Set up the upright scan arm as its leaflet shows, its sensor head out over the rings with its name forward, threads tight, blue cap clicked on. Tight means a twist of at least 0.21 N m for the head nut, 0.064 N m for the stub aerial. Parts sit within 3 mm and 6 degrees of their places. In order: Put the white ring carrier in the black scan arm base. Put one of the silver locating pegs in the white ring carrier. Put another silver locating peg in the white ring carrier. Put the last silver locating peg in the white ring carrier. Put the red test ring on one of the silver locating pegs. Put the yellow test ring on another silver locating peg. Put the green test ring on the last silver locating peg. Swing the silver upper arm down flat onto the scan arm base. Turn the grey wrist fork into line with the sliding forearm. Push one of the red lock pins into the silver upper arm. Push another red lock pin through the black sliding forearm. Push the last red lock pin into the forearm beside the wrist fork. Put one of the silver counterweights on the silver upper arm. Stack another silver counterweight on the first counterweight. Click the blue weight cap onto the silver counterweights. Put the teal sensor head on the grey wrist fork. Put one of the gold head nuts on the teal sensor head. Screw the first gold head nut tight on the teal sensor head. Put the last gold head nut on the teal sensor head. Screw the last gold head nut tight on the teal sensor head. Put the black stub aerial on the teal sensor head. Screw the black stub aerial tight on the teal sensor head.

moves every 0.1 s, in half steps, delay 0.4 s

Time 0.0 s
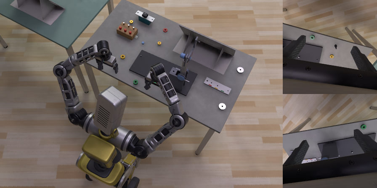C564 R520875445500600500411500546110e548853388 L447872479500600500411500546110e385851465

hold
R500496500 L500496500
R500486500e500486500 L500486500e500486500
R500470500e500470500 L500470500e498470501
R500458500e500458500 L500458500e500458500
R500450500e496454502 L500450500e504454498
R500450500e496454502 L500450500e504456498
R500452500e498456501 L500452500e502456499
R500458500e500458500 L500458500e500458500
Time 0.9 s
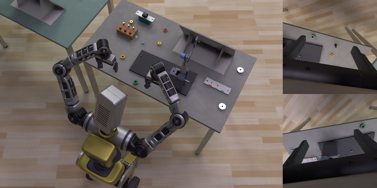C564 R520870445500600500411500546110e548850388 L447867479500600500411500546110e385848465

R500460500e500458500 L500460500e500458500
R500462500e502460499 L500462500e498460501
R500458500e500458500 L500460500e500458500
R500460500e500460500 L500460500e500458500
R500460500e500460500 L500460500e500460500
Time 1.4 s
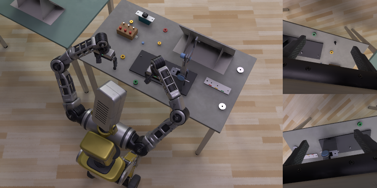C564 R520858445500600500411500546110e547838388 L447855479500600500411500547110e386836465

R500462500e500460500 L500460500e500460500
R500466500e504462498 L500466500e496462502
R500478500e505470497 L500478500e495470503
hold
R500500500 L500500500
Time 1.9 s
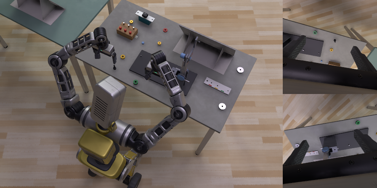C564 R520847445500600500411500547110e547827388 L447844479500600500411500546110e386825465

hold
hold
R500482500504516500468e488482486
R505466502508530498500e474464470
R513454498513536498500e470462466
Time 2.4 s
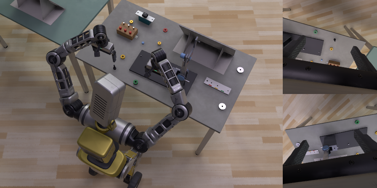C564 R520843445500600500411500547110e548821388 L447840479500600500411500546110e385819465

R521452496513536500500e479476472
R535454494512538501500e491486478
R546458493512538501500e496492479
R553468494512536501500e503496479
R557476494513536503500
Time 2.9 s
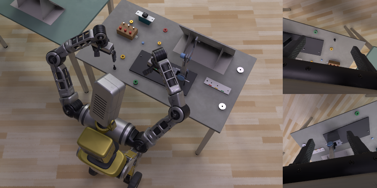C564 R521836445501600507423497564078e544816383 L447840479500600500411500546110e385819465

R561484496511536504500
R563490500513536503500
R562494503513536504500
R563498505512536505500
R563502509512536505500
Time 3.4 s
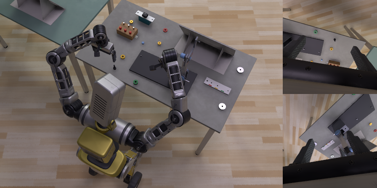C564 R535827444503599517450487585078e543814377 L447840479500600500411500546110e385819465

R562508512513536507500
R563508513515534508500
R562510516513534509500
R559512520513534509500
R558514522513534509500
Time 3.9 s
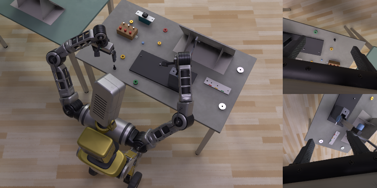C564 R551826445505596526482475595078e547817374 L447840479500600500411500546110e385819465

R556516523513536509500
R555518526514534511500
R555518529514534511500
R553518530515534513500
R550520533513532513500
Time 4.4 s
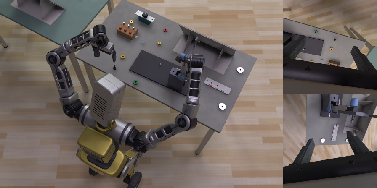C564 R568829450507593536515463592078e552821373 L447840479500600500411500546110e385819465

R549522536513532513500
R546522538516532514500
R546522538516532514500
R544522539514532515500
R541524542515532517500
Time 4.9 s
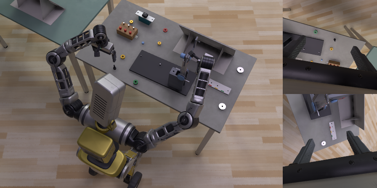C564 R582834459508589545547456577078e555825377 L447840479500600500411500546110e385819465

R539526543515530517500
R538526544515530517500
R536528545516530519500
R532528547516530519500
R530530547516528519500
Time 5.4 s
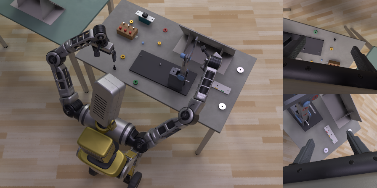C564 R593841469510583554573457553078e557829383 L447840479500600500411500546110e385819465

R528532547516528519500
R525536541517528521500
R520536535517528521500
R512534525515528521500
R506528517515524521500e514508479 L500500500
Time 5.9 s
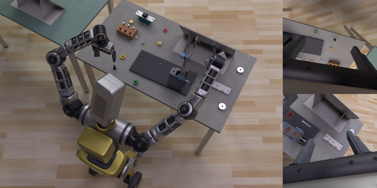C564 R602849482512577563591466525078e557835393 L447840479500600500411500546110e385819465

R504516507511514513500
R503504501504506504500
hold
hold
R498502501 B501500500
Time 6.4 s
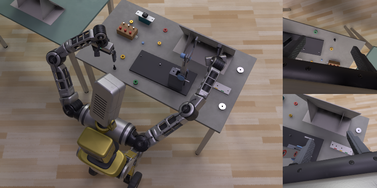C564 R606858489514570570599483498078e559841395 L447840479500600500411500546110e385819465

B508500500
B521500500
B535500501
B548500501
B556500501
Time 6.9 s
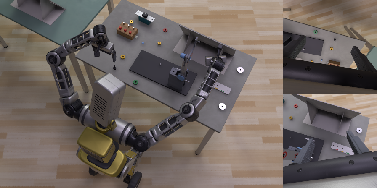C564 R606858489514570570599484496078e560841394 L447840479500600500411500546110e385819465

B560500501
B559500501
B554500501
B545500501
B533500501
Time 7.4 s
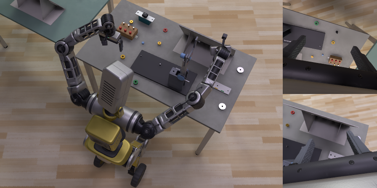C564 R616858510514570570599484497078e569841411 L458840500500600500411500546110e394819482

B518500500
hold
hold
hold
hold
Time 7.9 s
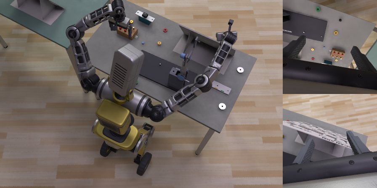C564 R627858533513570570599484497078e581841435 L469840522500600500411500546110e406819506

hold
hold
hold
R501514493496510511500
R502528486494522523500
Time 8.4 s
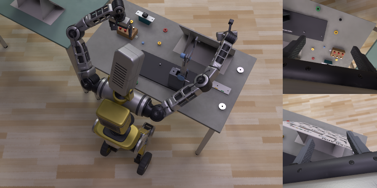C564 R627858532514570570599484497078e582841436 L469840522500600500411500546110e407819507

R504540480491526527500
R502544477491526527500
R503550474493528526500
R504550473492528524500
R504552473491528522500
R503554474489528523500
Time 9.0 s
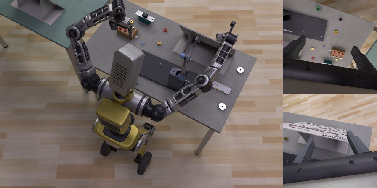C564 R628863530513574566599496485078e582841436 L469840522500600500411500546110e407819507

R502552472491530522500
R504552471491530522500
R504550473491530522500e511520490
R503552474490530521500e513526491
R504552473489532519500e511522490
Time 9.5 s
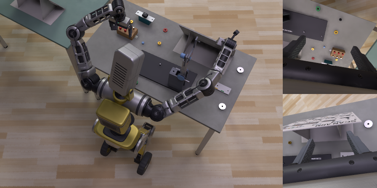C564 R629877523511582556590516459078e585843432 L469840522500600500411500546110e407819507

R502552472489532519500e508514494
R503552474491532518500e506514495
R503552474491532518500e508522494
R504552473490532516500
R504552473490532516500
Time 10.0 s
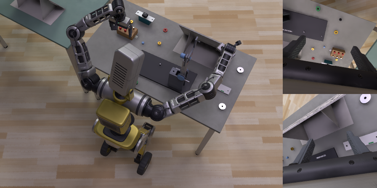C564 R630890515509589546570527434078e588848428 L469840522500600500411500546110e407819507

R503552474489534514500
R502552472487534515500
R502550472488534513500e509526500
R504550473488534513500e505524502
R504552473488534513500
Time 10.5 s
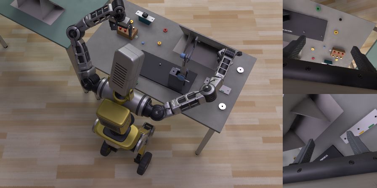C564 R631905508507593535542529414078e590853427 L469840522500600500411500546110e407819507

R504552476489534510500
R503552474488534508500
R503552474488534508500
R504550476488536508500e503528510
R502550477488536508500
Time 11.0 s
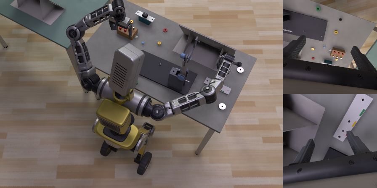C564 R632918501504597523509522403078e591858428 L469840522500600500411500546110e407819507

R502550477487536506500
R502544481487534506500
R502538486487534504500
R502530490488534504500
R500518496492522502500
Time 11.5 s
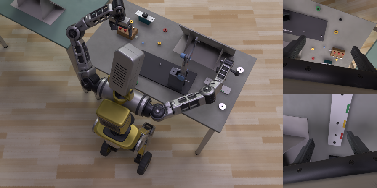C564 R632932494502599511476511404078e592864430 L469840522500600500411500546110e407819507

hold
hold
hold
hold
R501518497
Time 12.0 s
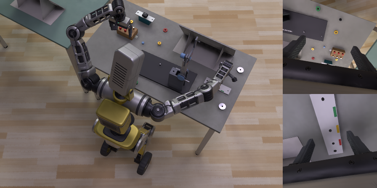C564 R633941491500600500448500414078e590869436 L469840522500600500411500546110e407819507

R500538496502498499500
R500550496
R499548498
R498540501
R500530500
R500516500
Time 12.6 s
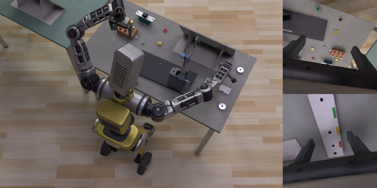C564 R633945490500600500449500414078e590871436 L469840522500600500411500546110e407819507

hold
hold
hold
R502500499500500500460
R500500500500500500460
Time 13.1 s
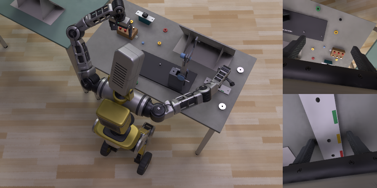C564 R633955490500600500449500414078e589876437 L469840522500600500411500546110e407819507

R500500500500500500460
R500500500500500500490
R500498500500500500490
R500484500500500500490
R500468500500498500500
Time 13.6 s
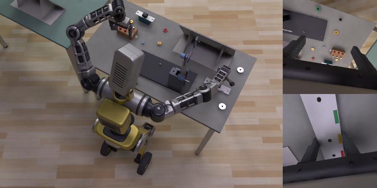C564 R633955490500600501449501414054e589876437 L469840522500600500411500546110e407819507

R496458496500484500500
R492458488498468501500
R487456482500462500500
R480458479500462500500
R476460474500462500500
R477462471500462500500e513484445
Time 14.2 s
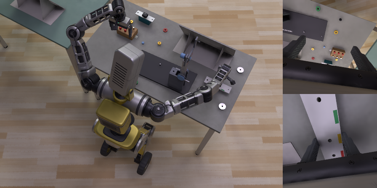C564 R632949490500600501453501412054e590873435 L469840522500600500411500546110e407819507

R476462470500462500500e511488445
R476464470498462501500e505488448
R475468472498460501500e504486458
R479472475501460502500
R482476478501462502500
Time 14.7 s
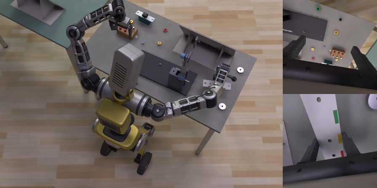C564 R627939484501600501487501401054e594865422 L469840522500600500411500546110e407819507

R485480483500466500500
R491488491500478500500
hold
hold
hold
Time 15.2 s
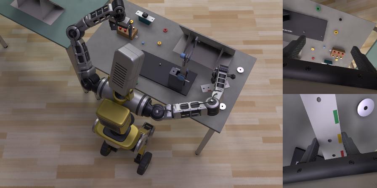C564 R622931476500600501524501403054e595862410 L469840522500600500411500546110e407819507

B496500500
B486500500
B471500500
B458500500
B448500500
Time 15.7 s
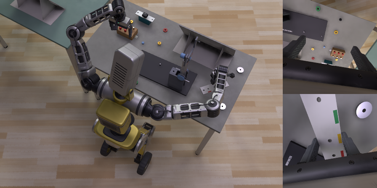C564 R620929475500600501533501406054e595862408 L469840522500600500411500546110e407819507

B442500500
B440500499
B442500499
B450500500
B461500500
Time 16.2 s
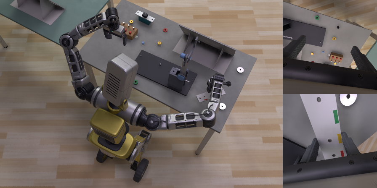C564 R611929458500600501533501406054e587862394 L460840504500600500411500546110e399819492

B474500500
B488500500
hold
hold
hold
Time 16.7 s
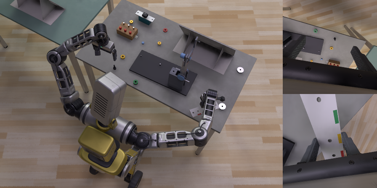C564 R599929433500600501533501406054e574862368 L447840480500600500411500546110e386819467

hold
hold
hold
R477490489500484500500
R452482479500468500500
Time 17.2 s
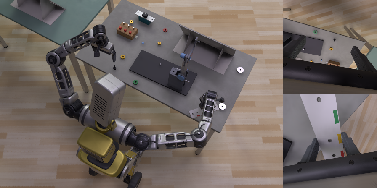C564 R599929433500600501533501406054e573862366 L447840479500600500411500546110e385819464

R433474473500462500500
R424470473500462500500
R419464476500462500500
R416462479498462501500
R417460486498460501500
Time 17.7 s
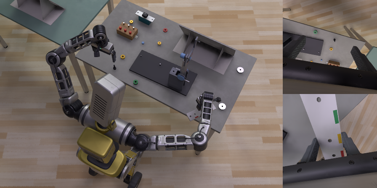C564 R592927430500600501547501412054e573862361 L447840479500600500411500546110e385819464

R417460490498460501500
R418456496501462502500
R420454502501462502500e497476513
R423450512500462500500
R425448520498462501500
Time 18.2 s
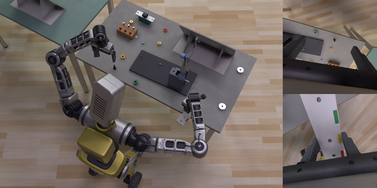C564 R570917424501600501575500434054e572862352 L447840479500600500411500546110e385819464

R429446529498462501500
R436446538500460500500
R444444548500460500500
R452444555501462502500
R460446563501462502500e478458569
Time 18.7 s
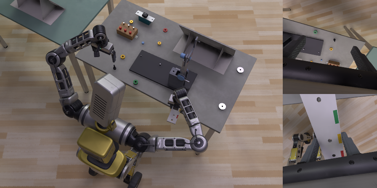C564 R549904426500600501593500464054e571856356 L447840479500600500411500546110e385819464

R467448568500462500500e473458572
R476450572502462499500e470466573
R484454575502462499500e469474572
R491456580502462499500e464480572
R496458582500462500500e461484573
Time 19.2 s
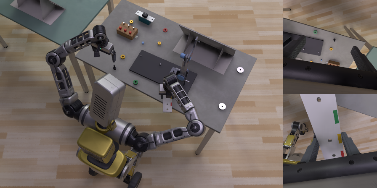C564 R536890441499600501600501500054e568845374 L447840479500600500411500546110e385819464

R501460582500462500500
R508462583502462499500
R512466583502462499500
R516468581502462499500
R515474571502462499500
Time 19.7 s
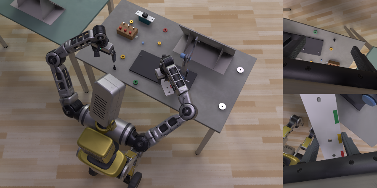C564 R533878462499600500594501535054e558838393 L447840479500600500411500546110e385819464

R515480557502464499500
R512488532501478497500
hold
hold
hold
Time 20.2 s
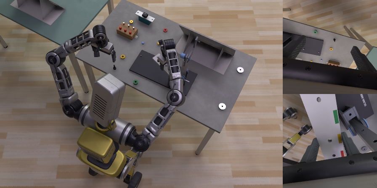C564 R535870482499600500575501566054e544838412 L447840479500600500411500546110e385819464

hold
hold
B498500504
B489500515
B476499531
R494496496 L494498496 B463498547
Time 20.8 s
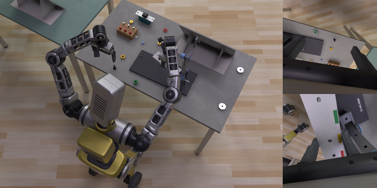C564 R537869485500600501571500570054e539838417 L447840479500600500411500546110e385819464

R492494497502498499500 B454498559
L496498497 B448497566
B446497569
B448497568
B453497562
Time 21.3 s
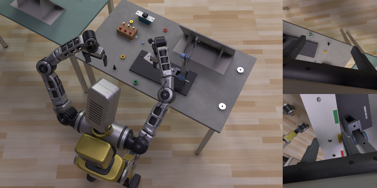C564 R520869484500600500563500578054e532838416 L431840468500600500407500536110e374819451

B460497552
B470498539
B483500523
R504502503 L502502504 B496500508
L503502505 B509500498
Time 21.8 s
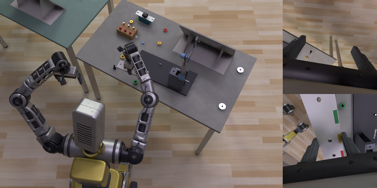C564 R482868473500600501542499591054e510838411 L400840437500600500401500513110e348819406

R504502503 L504502504 B522500494
B533500492
R499502503498500501500 B543500491
B552500489
R501500502 B559499487
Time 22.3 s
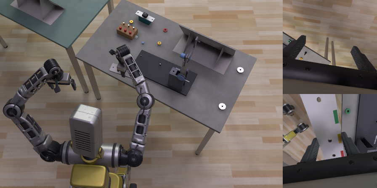C564 R475868471499600501537499593054e504838409 L395840431500600500400500507110e343819392

B563499485
B566499485
B566499485
B563499486
B558499487
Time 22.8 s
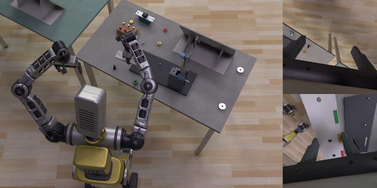C564 R483869496499600501541500591054e509838430 L401840459500600500401500512110e348819419

B551500488
B543500490
B533500492
B521499495
B509500498
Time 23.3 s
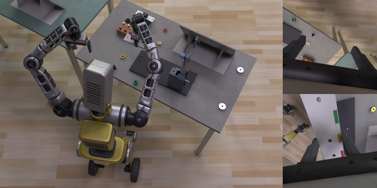C564 R495869527499600500546500589054e517838460 L411840494500600500401500517110e356819458

hold
hold
hold
hold
hold
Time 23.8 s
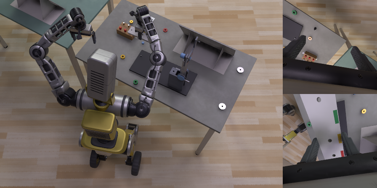C564 R500869538499600500547500588054e522838473 L416840507500600500402500519110e360819475

hold
R500530500
R500562500
R501586502
R501594502
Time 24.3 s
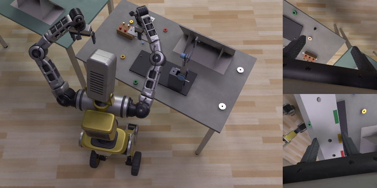C564 R500869538499600501547500588054e522838473 L415840507500600500402500519110e360819475

R500600500
R500602500
R501602502
R500600500
R500600500
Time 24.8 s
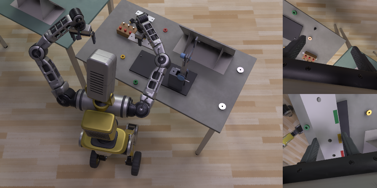C564 R500888538499600501547500588054e529845473 L415840507500600500402500519110e360819475

R500600500
R501600502
R501596502e499540507
R500586500e496534506
R500566500
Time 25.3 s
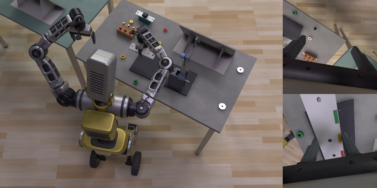C564 R500916538499600500547500588054e535857475 L415840507500600500402500519110e360819475

R500536500
R500512500
hold
hold
R521500507
